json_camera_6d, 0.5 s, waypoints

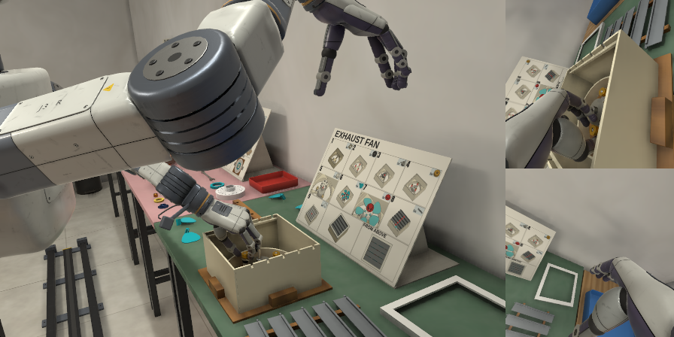R 160 -129 668, 8 95 29, 98 -13 14, 96, tips 15 -12 123, 21 106 124, 4 106 125, -13 107 122, -28 104 102. L -20 195 1019, 35 82 46, -88 11 47, 22, tips 15 -28 124, 24 -65 126, 5 -66 125, -10 -40 66, -21 -39 59. Base. Camera 1346, -8 -95 -29
{"right": {"position": [0.160, -0.129, 0.668], "rotation": [-0.174, -0.275, 0.945, 0.981, -0.129, 0.143], "gripper": 0.096, "thumb": [0.015, -0.012, 0.123], "index": [0.021, 0.106, 0.124], "middle": [0.004, 0.106, 0.125], "ring": [-0.013, 0.107, 0.122], "little": [-0.028, 0.104, 0.102]}, "left": {"position": [-0.020, 0.195, 1.019], "rotation": [-0.333, 0.569, -0.751, -0.877, 0.105, 0.469], "gripper": 0.022, "thumb": [0.015, -0.028, 0.124], "index": [0.024, -0.065, 0.126], "middle": [0.005, -0.066, 0.125], "ring": [-0.010, -0.040, 0.066], "little": [-0.021, -0.039, 0.059]}, "base": [0.000, 0.000, 0.000]}

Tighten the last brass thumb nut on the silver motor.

{"right": {"position": [0.160, -0.129, 0.669], "rotation": [-0.174, -0.276, 0.945, 0.981, -0.128, 0.143], "gripper": 0.096, "thumb": [0.015, -0.012, 0.123], "index": [0.021, 0.106, 0.124], "middle": [0.004, 0.106, 0.125], "ring": [-0.013, 0.107, 0.122], "little": [-0.028, 0.104, 0.102]}, "left": {"position": [-0.020, 0.195, 1.019], "rotation": [-0.343, 0.570, -0.747, -0.875, 0.095, 0.474], "gripper": 0.010, "thumb": [0.015, -0.030, 0.124], "index": [0.024, -0.055, 0.126], "middle": [0.007, -0.058, 0.126], "ring": [-0.010, -0.040, 0.066], "little": [-0.021, -0.039, 0.059]}, "base": [0.000, 0.001, 0.001]}
